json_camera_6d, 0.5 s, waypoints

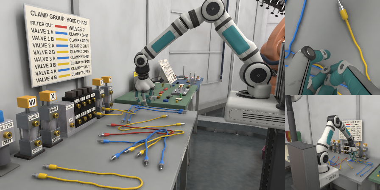R 23 44 1217, 12 91 40, -71 36 -61, 26, tips 0 -20 147, -20 7 93, 12 16 146, -13 18 147, 12 4 124. Base. Camera 393, 1 -98 -22
{"arm": {"position": [0.023, 0.044, 1.217], "rotation": [0.694, 0.209, -0.689, -0.711, 0.356, -0.607], "gripper": 0.026, "thumb": [0.000, -0.020, 0.147], "index": [-0.020, 0.007, 0.093], "middle": [0.012, 0.016, 0.146], "ring": [-0.013, 0.018, 0.147], "little": [0.012, 0.004, 0.124]}, "base": [0.000, 0.000, 0.000]}

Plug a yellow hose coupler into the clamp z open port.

{"arm": {"position": [0.052, 0.045, 1.212], "rotation": [0.946, -0.106, -0.306, -0.226, 0.461, -0.858], "gripper": 0.026, "thumb": [0.000, -0.020, 0.147], "index": [-0.020, 0.007, 0.094], "middle": [0.012, 0.016, 0.146], "ring": [-0.013, 0.018, 0.147], "little": [0.013, 0.004, 0.124]}, "base": [0.000, 0.000, 0.000]}
